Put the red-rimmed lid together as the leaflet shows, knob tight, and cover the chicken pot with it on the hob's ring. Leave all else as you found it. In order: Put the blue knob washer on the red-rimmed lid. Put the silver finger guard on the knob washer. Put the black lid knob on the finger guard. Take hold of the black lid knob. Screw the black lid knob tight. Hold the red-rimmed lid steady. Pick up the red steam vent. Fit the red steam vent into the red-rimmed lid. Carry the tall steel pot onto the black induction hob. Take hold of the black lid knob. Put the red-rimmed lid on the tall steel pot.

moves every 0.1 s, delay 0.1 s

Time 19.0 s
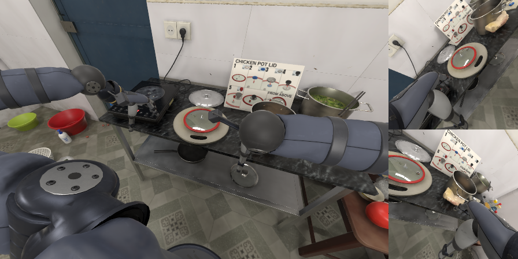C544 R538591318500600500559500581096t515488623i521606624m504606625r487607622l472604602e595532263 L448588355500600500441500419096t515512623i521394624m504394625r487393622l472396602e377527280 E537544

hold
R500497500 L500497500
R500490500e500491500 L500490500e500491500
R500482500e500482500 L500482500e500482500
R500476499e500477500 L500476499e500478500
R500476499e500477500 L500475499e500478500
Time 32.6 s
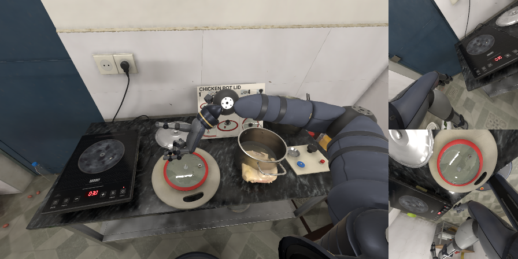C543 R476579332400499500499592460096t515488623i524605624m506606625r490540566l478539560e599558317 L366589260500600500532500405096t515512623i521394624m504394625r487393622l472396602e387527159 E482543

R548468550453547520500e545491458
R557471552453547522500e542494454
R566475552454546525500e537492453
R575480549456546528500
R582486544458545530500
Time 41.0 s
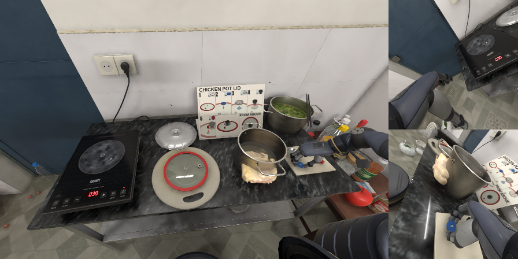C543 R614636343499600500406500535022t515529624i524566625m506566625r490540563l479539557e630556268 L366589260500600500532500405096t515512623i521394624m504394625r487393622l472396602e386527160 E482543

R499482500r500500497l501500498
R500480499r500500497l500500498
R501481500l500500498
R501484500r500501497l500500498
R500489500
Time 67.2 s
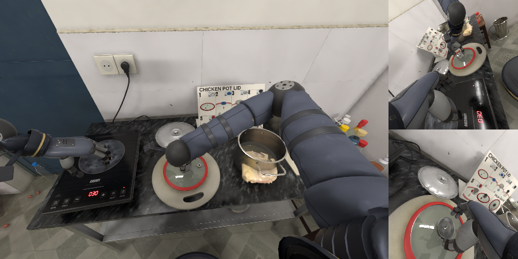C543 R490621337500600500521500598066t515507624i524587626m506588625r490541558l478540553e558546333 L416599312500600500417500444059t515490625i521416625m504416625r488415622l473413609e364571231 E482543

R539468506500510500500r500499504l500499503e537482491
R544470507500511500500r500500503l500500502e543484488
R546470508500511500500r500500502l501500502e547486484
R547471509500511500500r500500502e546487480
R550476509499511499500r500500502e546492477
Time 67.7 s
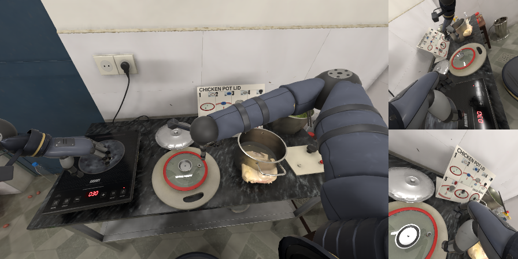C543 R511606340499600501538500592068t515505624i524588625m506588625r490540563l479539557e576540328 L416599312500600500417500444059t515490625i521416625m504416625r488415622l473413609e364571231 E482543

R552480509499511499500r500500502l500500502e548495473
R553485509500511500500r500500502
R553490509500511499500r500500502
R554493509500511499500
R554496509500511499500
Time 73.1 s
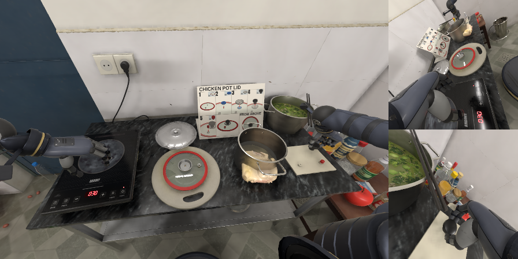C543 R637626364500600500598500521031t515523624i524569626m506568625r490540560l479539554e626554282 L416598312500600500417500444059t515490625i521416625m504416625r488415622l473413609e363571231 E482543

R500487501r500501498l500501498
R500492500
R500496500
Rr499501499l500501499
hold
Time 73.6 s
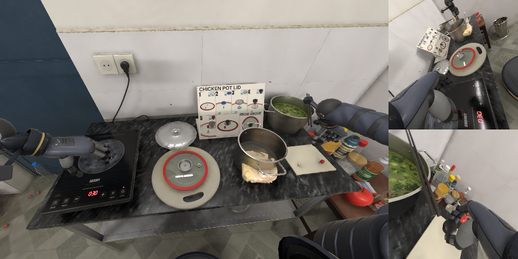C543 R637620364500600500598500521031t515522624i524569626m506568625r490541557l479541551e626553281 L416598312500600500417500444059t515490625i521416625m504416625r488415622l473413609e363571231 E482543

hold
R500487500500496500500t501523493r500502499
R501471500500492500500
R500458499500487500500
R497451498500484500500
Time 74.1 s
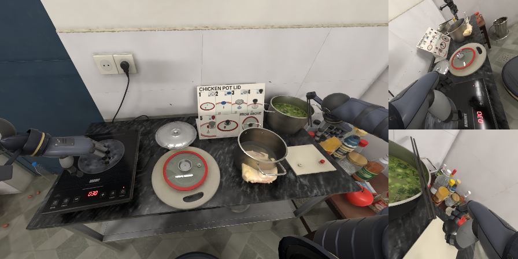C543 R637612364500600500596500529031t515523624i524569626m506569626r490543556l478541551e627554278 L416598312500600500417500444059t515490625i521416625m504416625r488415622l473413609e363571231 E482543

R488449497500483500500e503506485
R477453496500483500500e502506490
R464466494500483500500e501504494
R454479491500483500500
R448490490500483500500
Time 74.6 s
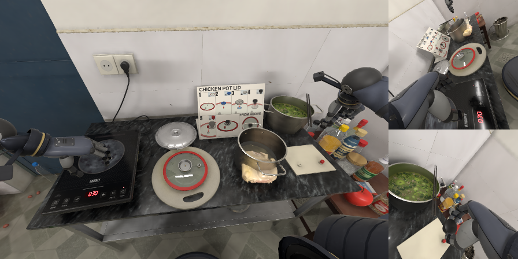C543 R622589361501600501580499560031t515523624i524569626m506569626r490543556l478541551e629556271 L416599312500600500417500444059t515490625i521416625m504416625r488415622l473413609e364571231 E482543

R445495490500483501500
R444498490499483501500
R444500489499483501500
R444500490500483501500
R444500491500482501500
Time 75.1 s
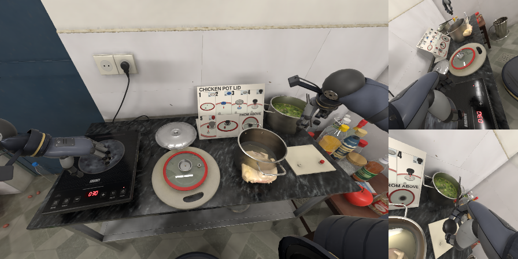C543 R593587355501600501557499582031t514523624i524569626m506569626r490543556l478541551e629555273 L416599312500600500417500444059t515490625i521416625m504416625r488415622l473413609e364571231 E482543

R445501492499482500500
R446501493499483500500
R446501492500483501500t503523494
R446501490500483501500
R446500490500483501500
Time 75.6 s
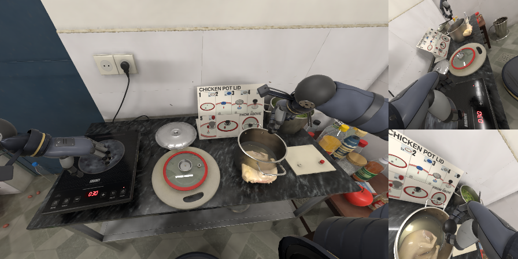C543 R564587350501600501528499596031t515523624i524569626m506568626r490543556l478541551e625551284 L416599312500600500417500444059t515490625i521416625m504416625r488415622l473413609e364571231 E482543

R445499491500483500500e485486530
R444499491500483500500e482483533
R444498491500483501500e478480533
R444500490499483501500e475483534
R445501490500482500500e472485534
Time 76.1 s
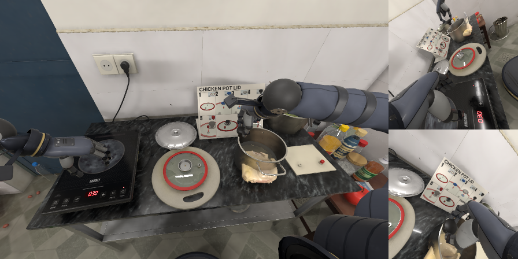C543 R537587345500600501500499600031t515523624i524569626m506568626r490543556l478541551e617543298 L416599312500600500417500444059t515490625i521416625m504416625r488415622l473413609e364571231 E482543

R446505490500482500500e469487533
R447509491500483501500
R449515493499483501500
R451522494500483501500
R456530494500483501500
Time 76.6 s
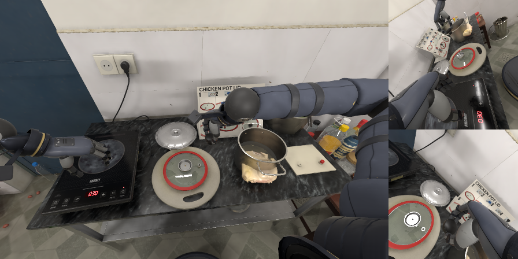C543 R506594340500600500465500594031t515523624i524569626m506568626r490543556l478541551e596538318 L416599312500600500417500444059t515490625i521416625m504416625r488415622l473413609e364571231 E482543

R462535493500483501500e471512520
R469536494500483500500e478512515
R474535494501483501500
R480532496501483501500
R486528498500484501500
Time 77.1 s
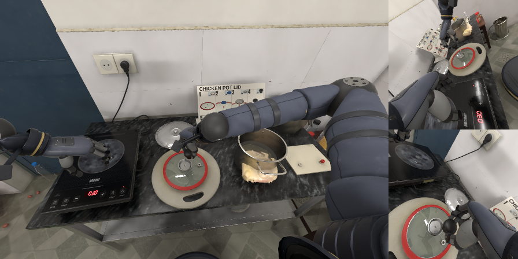C543 R489611336500600500437500578031t515523624i524569626m506568626r490543556l478541551e584545326 L416598312500600500417500444059t515490625i521416625m504416625r488415622l473413609e364571231 E482543

R492523499500490500500
R497517500500494500500
R499509500500486501500e507501497
R501503500500475501500e511489494
R502500500500470500500e507481495 Le500497500
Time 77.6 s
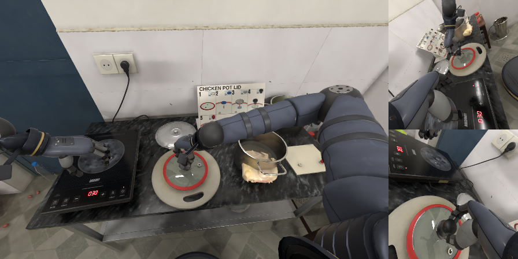C543 R487619336500600500421500562031t515523624i524569626m506568626r490543556l478541551e583548327 L416598312500600500417500444059t515490625i521416625m504416625r488415622l473413609e364571231 E482543

R501499500500470500500
R500499500500471500500
R500500500500472500500
R500500501500473501500
R500500501500473501500e500518502
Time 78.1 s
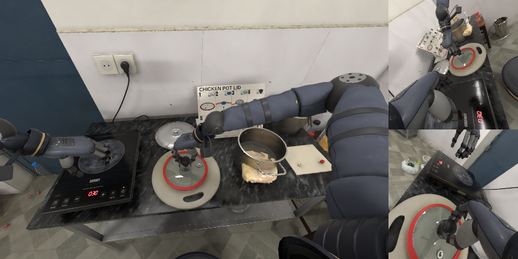C543 R487620336500600500400500508031t515523624i524570626m506568626r490543556l478541551e584541326 L416599312500600500417500444059t515490625i521416625m504416625r488415622l473413609e364570231 E482543

R500500500500472500500e503531502
R500500499500469500500e497537503 Le500499500
R500501499500460500500e487535506
R500501500500451500500
R499499500500447500500
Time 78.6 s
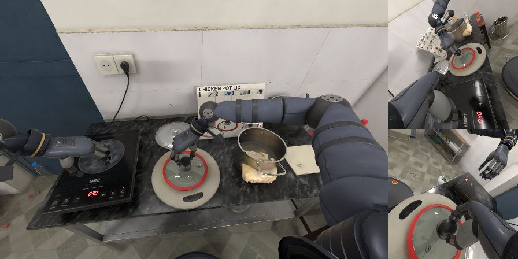C543 R487620336500600500417500444031t515523624i524569626m506568626r490543556l478541551e578557328 L416598312500600500417500444059t515490625i521416625m504416625r488415622l473413609e363570231 E482543

R499499500500446500500e454506514
R500500499500445500500
R500500499500445500500e448499510
R500500500501445499500e449493507
R500499501502445499500e453490504
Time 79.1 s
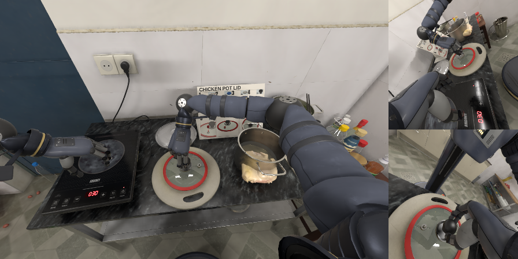C543 R487620335499600499493499400031t515523624i524569626m506568626r490543556l478541551e559560333 L416599312500600500417500444059t515490625i521416625m504416625r488415622l473413609e363571231 E482543

R500500501501445499500e458490501
R500500501501445499500e461480500
R500499501502444499500e467475498
R500499501502447499500e473475497
R501499500501459499500 Le501499501
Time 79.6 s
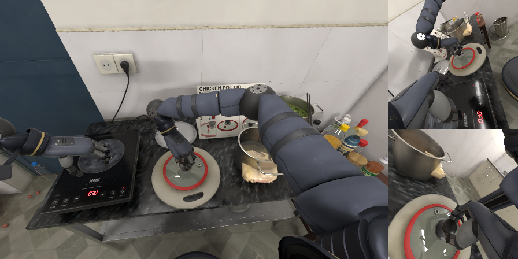C543 R486621336500600499586500449031t515523624i524569626m506568626r490543556l478541551e536550333 L416599312500600500417500444059t515490625i521416625m504416625r488415622l473413609e364571231 E482543

R502500500501473499500e493488498
R501500501501487500500
R500499501500496500500
R500500500
hold
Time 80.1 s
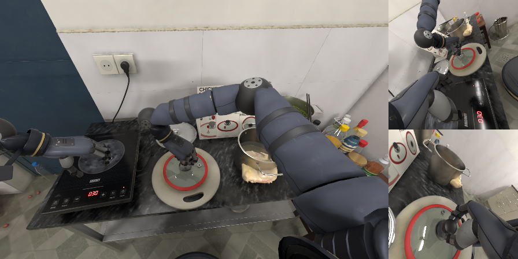C543 R487620336500600499596500472031t515523624i524569626m506568626r490543556l478541551e534547333 L416599312500600500417500444059t515490625i521416625m504416625r488415622l473413609e364571231 E482543

hold
R500501500
R501502499
R501503499
R501504500
R500505500
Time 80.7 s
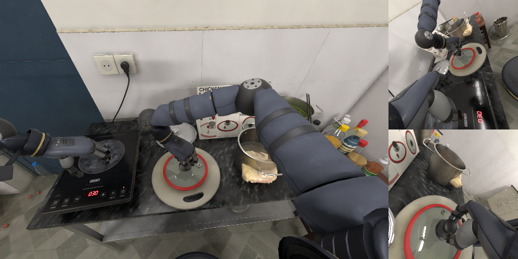C543 R487621336500600500596500472031t515523624i524569626m506568626r490543556l478541551e534547333 L416599312500600500417500444059t515490625i521416625m504416625r488415622l473413609e364571231 E482543

R500506500
R500505500
R500504500
hold
hold
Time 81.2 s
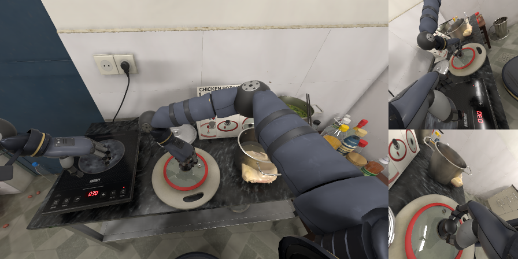C543 R487623336500600500596499472031t515523624i524569626m506568625r490543556l478541551e533549333 L416599312500600500417500444059t515490625i521416625m504416625r488415622l473413609e363571232 E482543

hold
R500502499500506500500
R500502499500513500500
R500503499500524500500
R501503500500534501500e510507502 Le500500500
R501503500500544501500
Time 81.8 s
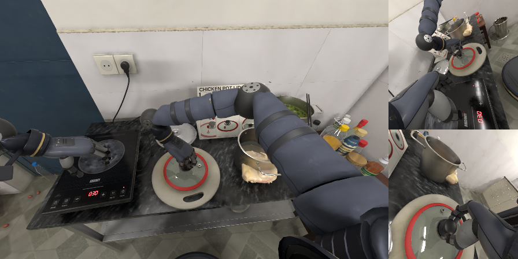C543 R487623336501600500586499449031t515523624i524569626m506568625r490543556l478541551e536551333 L416599312500600500417500444059t515490625i521416625m504416625r488415622l473413609e364571231 E482543

R501503499500552500500e524508503
R501503500500556500500
R501503500500556500500e540507501
R501503499500556501500e546502499
R501503499500556501500
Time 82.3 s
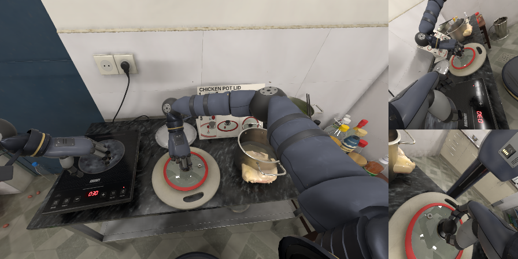C543 R486623336501600501508500400031t514522624i524569625m506568625r490543556l478541551e553553334 L416599312500600500417500444059t515490625i521416625m504416625r488415622l473413609e364571231 E482543

R502503499499556501500e551499493
R502503499499556500500
R501503499499556500500t505523494i499489497m499490496e546491488 Le499499500
R501503499500555501500
R501503499500548501500e527479489
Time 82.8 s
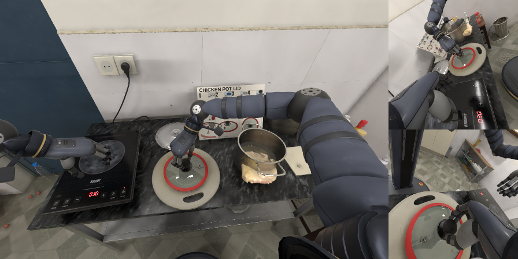C543 R486623336501600500425501434031t513522624i524568625m506568625r490543556l478541551e573551331 L416599312500600500417500444059t515490625i521416625m504416625r488415622l473413609e363570231 E482543

R501503499500539500500
R501503498500535500500e501464495
R501503498500530501500e489460497
R501503498499523501500
R501503498499519500500e489482499
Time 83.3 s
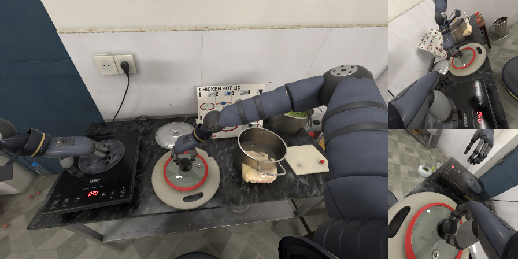C543 R487623336500600501400500504031t514522624i525568625m505567625r490543556l478541551e577531327 L416599312500600500417500444059t515490625i521416625m504416625r488415622l473413609e363570231 E482543

R501503498499518499500
R501503498499519500500e513522500
R501503499500519500500e519534500
R501504499500527500500e515541501
R501504499500538499500t506524494i498488497m501491497
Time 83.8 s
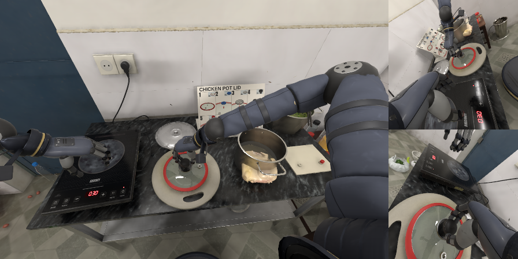C543 R487623336500600500407500537031t514522624i525569625m505567625r490543556l478541551e582540327 L416598312500600500417500444059t515490625i521416625m504416625r488415622l473413609e363570231 E482543

R500504500500547500500
R500504500500552500500e473522513
R499503500500555500500e458518515 Le501503501
R499504499500556500500
R499504499500556500500e447518511
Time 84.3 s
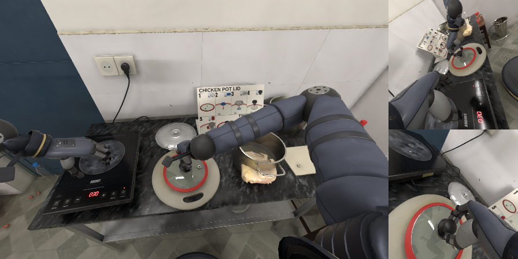C543 R487624336500600500462500593031t515522624i525569625m506567625r490543556l478541551e572551331 L416599312500600501417500444059t515490625i521416625m504416625r488415622l473413609e363571231 E482543

R499504500500556499500e446513508
R499504500500556499500e447499505
R499504500500556499500e447483501 Le500499500
R499504501500552499500e453474498
R499503501500541499500e467479497
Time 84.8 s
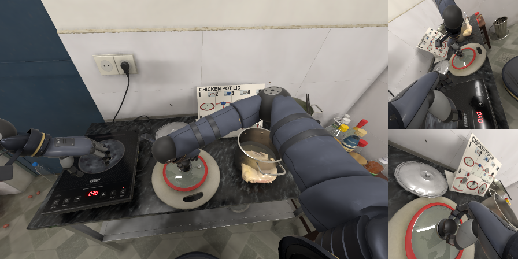C543 R487623336499600500567500575031t515522624i525569625m506567625r490543556l478541551e541549334 L416599312500600500417500444059t515490625i521416625m504416625r488415622l473413609e363571232 E482543

R500503501500527499500e480487497
R500503501500513500500
R500503501500505500500
hold
hold
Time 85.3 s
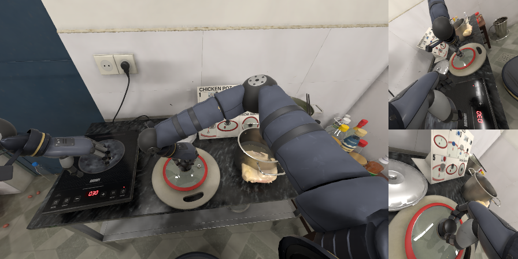C543 R487623336500600501588500548031t515522624i525569625m506568625r490543556l478541551e536545333 L416599312500600500417500444059t515490625i521416625m504416625r488415622l473413609e363571232 E482543

R500503502499498500500t503514497i498492498m500495498
R500503502499496500500t500502500i500499500m500499500
R500503501500491500500t500499500i500501500m500501500e501496500
R500503501500482500500t500498500i500503500m500503500
R500503501500467500500t500497500i500504500m500504500
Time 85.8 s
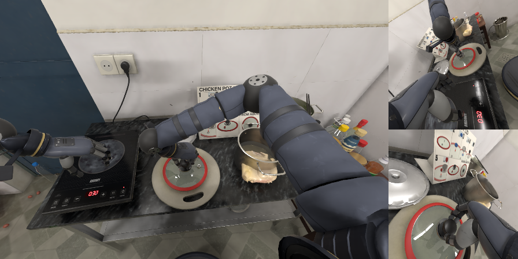C543 R487623336500600500584500554033t515521625i525570625m506568625r490543556l478541551e537545333 L416599312500600500417500444059t515490625i521416625m504416625r488415622l473413609e363571231 E482543

R500501500500454500500t500495500i500506500m500507500r500499501l500499501e521485500
R501499499500448500500t500493500i500507500m500509500r500499502l501497503
R501499500500447500500t500496500i499505500m500506500r500498506l500499504e535481498
R500499500500447500500t500499500r500499504l500499503
R500499500500447501500r500497504l500501504
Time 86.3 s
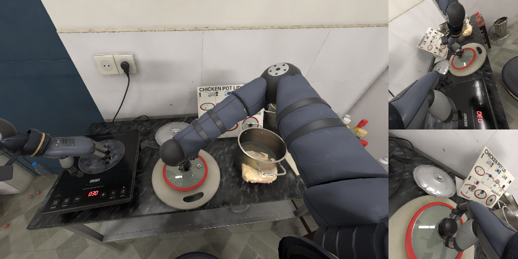C543 R487624336501600500519500598049t515514625i525578625m506578625r490541558l478539553e549537333 L416599312500600500417500444059t515490625i521416625m504416625r488415622l473413609e363571231 E482543

R500500499500447501500r500498503l501499504e555504492
R501500500500447501500r500499503l501500504e557511489
R501500501500447501500l501499502
R501500501500450501500r500501502l500500502
R500499501500465501500l500500501
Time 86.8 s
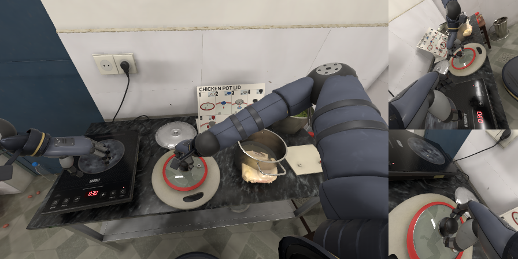C543 R487624335501600500422500563049t515515625i524579625m506578625r490539564l479539559e576534327 L416598312500600500417500444059t515490625i521416625m504416625r488415622l473413609e363571231 E482543

R499499502500481501500e496482497
R499500501499488501500r500501501
R500500501499490500500
R501500501500491500500
R500499500500490500500
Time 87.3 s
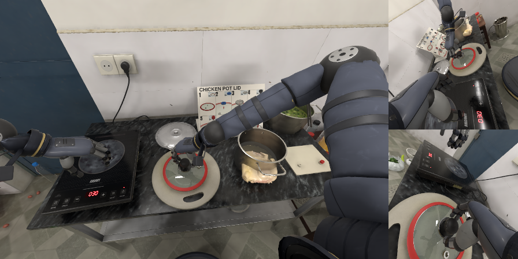C543 R487624336500600500406500533049t515515625i524579625m506578625r490540566l479539560e572526326 L416599312500600500417500444059t515490625i521416625m504416625r488415622l473413609e363571231 E482543

R500500500500490500500e485483498
R500499501500490500500e491490498
R501500500500490500500e500500500
R501500501500489500500e506510502
R499500500500485500500
